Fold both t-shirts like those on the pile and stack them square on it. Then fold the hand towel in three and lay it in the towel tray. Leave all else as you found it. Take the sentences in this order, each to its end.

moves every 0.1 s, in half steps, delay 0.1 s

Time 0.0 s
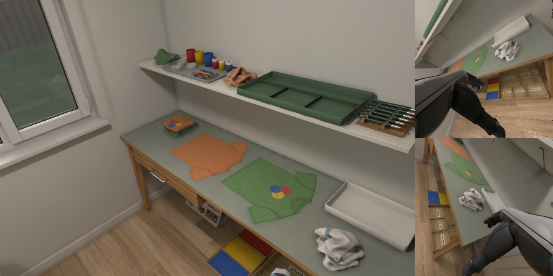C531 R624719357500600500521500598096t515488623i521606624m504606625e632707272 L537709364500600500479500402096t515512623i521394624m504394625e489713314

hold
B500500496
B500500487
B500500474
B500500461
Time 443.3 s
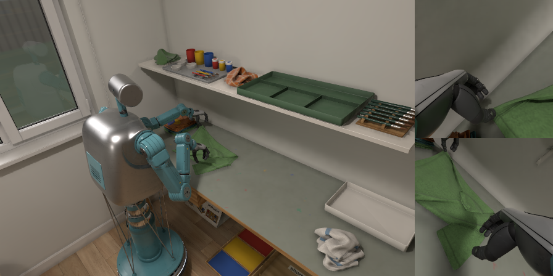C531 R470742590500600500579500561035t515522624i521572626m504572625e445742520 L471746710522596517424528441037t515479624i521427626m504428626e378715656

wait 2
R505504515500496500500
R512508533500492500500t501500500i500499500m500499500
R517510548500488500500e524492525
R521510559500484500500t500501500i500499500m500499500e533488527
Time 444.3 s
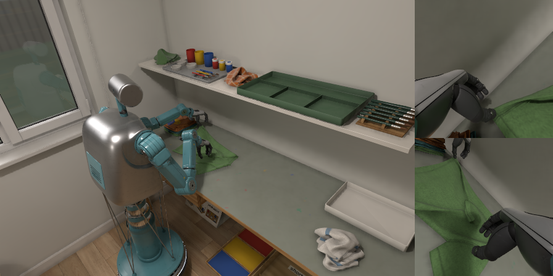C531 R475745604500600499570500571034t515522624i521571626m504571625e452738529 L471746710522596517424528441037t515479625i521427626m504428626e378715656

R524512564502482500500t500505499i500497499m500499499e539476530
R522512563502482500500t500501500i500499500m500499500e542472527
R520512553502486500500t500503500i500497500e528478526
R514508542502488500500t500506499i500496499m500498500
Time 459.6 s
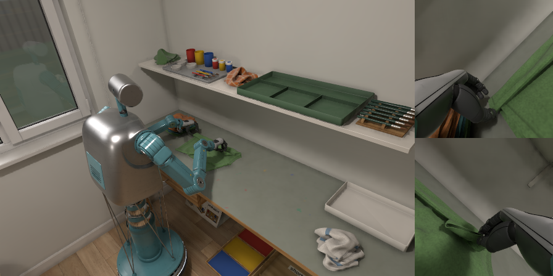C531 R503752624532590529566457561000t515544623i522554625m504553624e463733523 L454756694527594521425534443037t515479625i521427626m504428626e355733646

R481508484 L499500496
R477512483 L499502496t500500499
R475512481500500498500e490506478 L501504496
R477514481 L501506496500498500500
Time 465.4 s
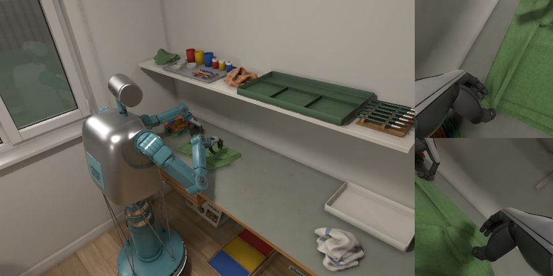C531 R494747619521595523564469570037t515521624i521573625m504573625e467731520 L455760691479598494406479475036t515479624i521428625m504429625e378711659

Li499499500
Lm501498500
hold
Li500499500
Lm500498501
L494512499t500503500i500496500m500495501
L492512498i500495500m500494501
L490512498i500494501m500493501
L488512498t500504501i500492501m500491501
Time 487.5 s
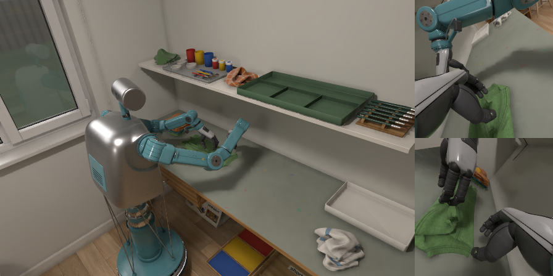C531 R519739616498600504470496595040t515519624i521574626m504574625e488711539 L483738612499600499405500530040t515480624i521426625m504426625e398714644

R500528500e511550498 L498528500e511552498
R500510500502500498500 Le509530498
L500500500
R498496498
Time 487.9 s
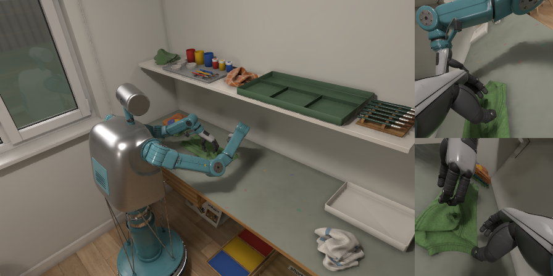C531 R520743616498600505470495595040t515519624i521574626m504574625e490721539 L483743612500600499405500530040t515480624i521426625m504426625e399725644

hold
hold
hold
R500502500498494500500 L505502493500502500500
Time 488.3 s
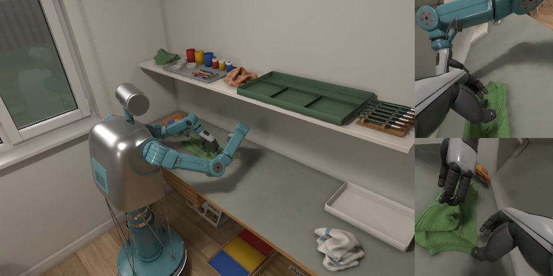C531 R519743615498600505470495595040t515519624i521574626m504574625e490721539 L482743612500600500405500530040t515480624i521426625m504426625e399724644

R502504502498486500500t500501500i500498500 L513506486500506500500t500499500e511488498
R505508505498480500500i500499500m500499500 L523510478502510500500i500501500m500501500e516478501
R507512507498476500500i500499500 L528514473502512500500i500499500m500500501e521470498
R507512507496474497500 L529516469500514500500i500501500m500501500e522470494
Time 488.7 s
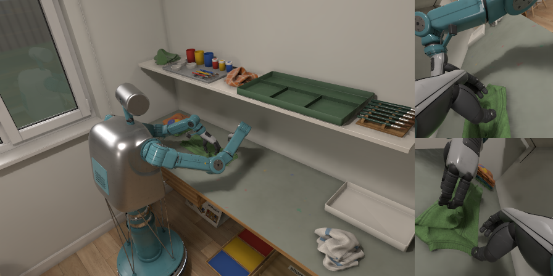C531 R520744616498600503460496591038t515520624i521573626m504574625e491719541 L486744608499600500406499535039t515480624i521426625m504426625e401722643

R507512507496474497500i500499500 L527516469498514498500t500499500m500501500e520472492
R507514507496474497500t500504500i500496500m500499500 L527516469500514498500t501496499i500502500m500502499e521472488
R507512507496474497500t500501500i500499500 L528514471500514500500t500499500m500501500e523472484
R505510507498478498500 L523512474500510500500e522476484
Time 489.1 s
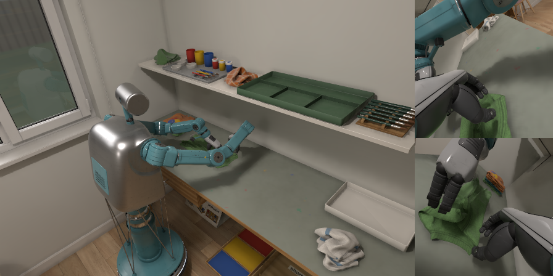C531 R521747617499600501443499582035t515522624i521571626m504573625e491712548 L492748602500600501410499545035t515478624i521427625m504427625e406715641

R503506505498484500500 L516508483500508500500e514484489
R502502502 L508502491e505490495
R502502500 L503500496
hold
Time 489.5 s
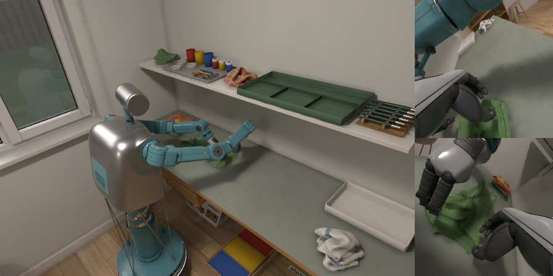C531 R522748618499600500435500576036t515521624i521572626m504573625e491707554 L495749599500600501413499549036t515479624i521428625m504427625e410711639

hold
hold
R500508500 L502508500
R500518498 L504516499i500499500e500496500
R500528498 L504524499i500501500m500501500e501494504
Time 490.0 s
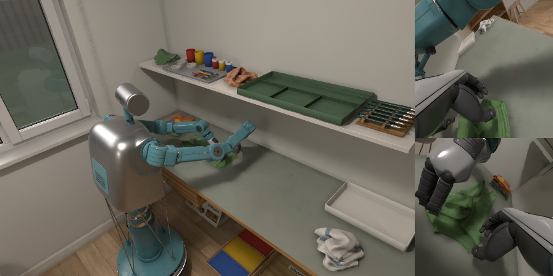C531 R522750618500600500435500576036t515521624i521572626m504573625e491707554 L495750598499600501413499549036t515479624i521428625m504427625e410711638

R498532498 L506528499i500499500e500494502
R498534498 L506532499t500496500i500502500m500502500e502494500
R498532498 L507530495t500499500i500501500m500501500e502492498
R498530498 L505528497e502494498
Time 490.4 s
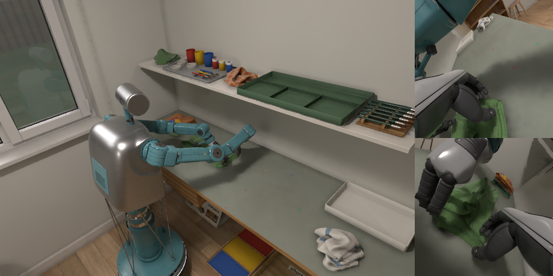C531 R522756618500600500435500576036t515521624i521572626m504573625e490709554 L496756598500600501413499549033t515477624i521428625m504429625e410710639

R498522500 L502522498m500499500e500498498
R498512500 L502512500e500500498
hold
hold
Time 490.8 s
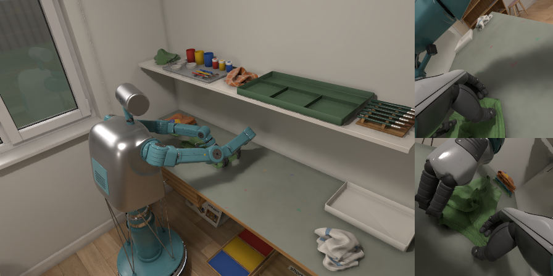C531 R522760617500600500435500576036t515521624i521572626m504573625e489711554 L497760598500600501413499549034t515478624i521429625m504428625e411709638

hold
R500500500
R500506500 L500506500
R500510500 L500510500
R500510500 L500512500
R500510500 L500510500
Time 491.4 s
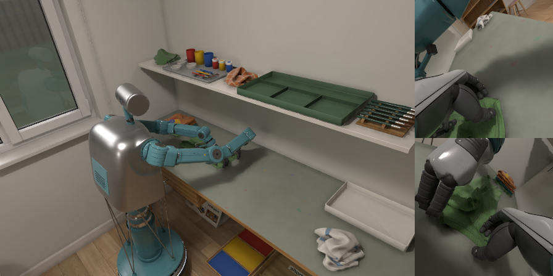C531 R522761617500600500435500576036t515521624i521572626m504572625e489711554 L497761598500600501413499549034t515478624i521429625m504428625e411710638

Ri500501500 L500510500
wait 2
Ri500502500m500501501 Lt501500500
hold
Lt502501500
hold
Ri500503500m500502501
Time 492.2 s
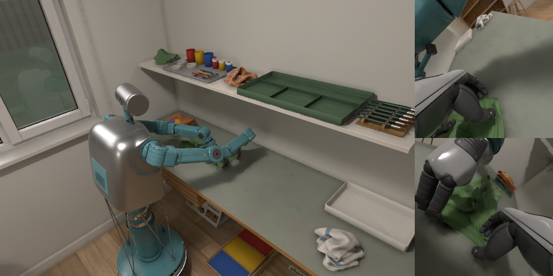C531 R522761618500600501435499576035t515521624i521572625m504572625e489711554 L497761598499600501413499549034t515478624i521429625m504428625e411710637

Ri500503501 Lt502500501
Rt500502500i500501500m500500501 Lt501501501
Rt500510498i500494499m500497499 Lt501489498i500507499m500504499
R500510500t500501500i500499500m500500501 L498510500t502478494i499514497m500508498
Rt500509498i500494499m500497499 Lt503472491i499517495m500510497
Rt500498501i500501501m500500501 L500506500t503473490i499516495m500510497
Rt500502500i500499500m500500501 Lt502487496i500508498
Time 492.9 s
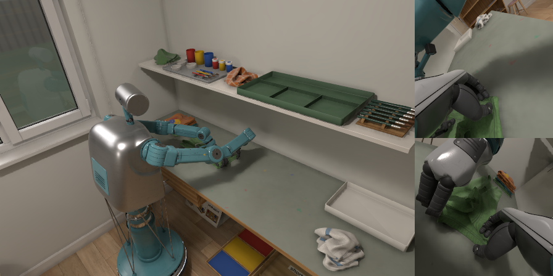C531 R521761618499600501435499576027t515527623i521569624m504570624e489711554 L496762598499600501413499549007t516460620i520442622m504435623e411710637

Rt501512497i500492498m500495499 L500504502t500500501i500502500m500503500
Rt500499500i500501500m500501500 L500506502t500505503i500501501m500500502
Rt500507499i500495500m500497500 L500508500t500506503i500500501
R502508498i500496500 L500508502500500500500t500507504i500498502
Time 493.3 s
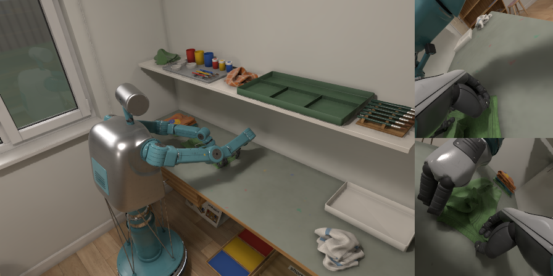C531 R521761618499600501435499576018t516534622i521565624m504568624e489711554 L496762598500600501413500549000t516454619i520444622m504441623e410711638

Rt501508498i500495499m500496500 L500510502t500507503
R503510496t500503499 L500510502t500508503m500499501
R503510496t500503500i500497500m500497500 Lt500508503i501496501m500499501
R503510496498500500500t500501500 Lt500511504i501494502m500496502
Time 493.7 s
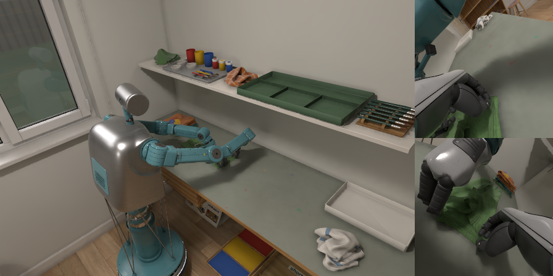C531 R521761618500600501435499576010t516539621i521562623m504567624e489711554 L496762598501600500413500549000t516457620i520445623m504442623e410711638

L497510504t500513504i501491502m500494502
R503510496t500498501m500497501 L497510504t500514504m500493502
Rt499496502i500501501m500498501 Lt500515503i500493501m500494501
Rt499495502i500502501 Lt499516503i500494501m500495501
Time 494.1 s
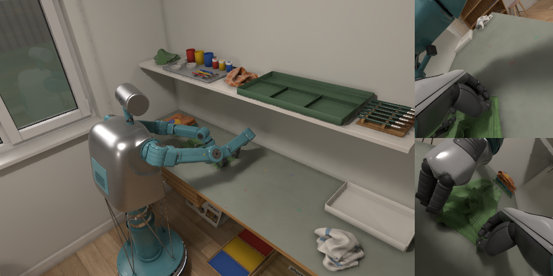C531 R521761618500600501435499576008t516540621i521560624m504566624e489711555 L496762598501600500413501549005t516459622i521440625m504439624e410711638

L499510504t500517503i500498500m500495501
Lt500517503i500501500
L497510506t500505502i500503499m500499500
R503510496t500497501 Lt501493499i500508498m500504499
